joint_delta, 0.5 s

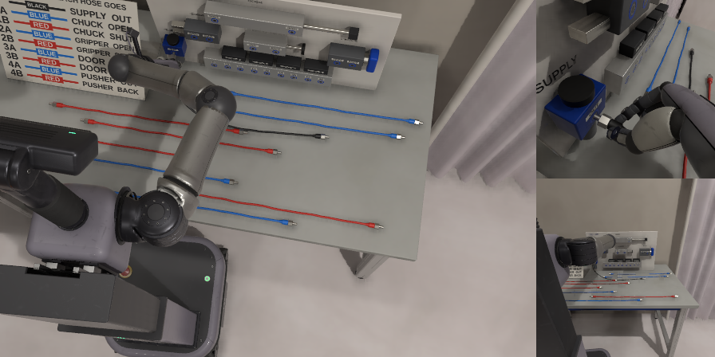R joints 88 23 74 92 53 96 2, 567 -67 890, 58 10 -81, -7 -98 -18, 1, tips 14 30 104, 14 49 105, 6 38 53, -8 35 47. Torso joints 772. Base. Camera -178 -425 2281, 30 4 -95, 9 -100 -2

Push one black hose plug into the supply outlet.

R500503499513501505507499t503527487i505473486m500500500r499501499 B500500500
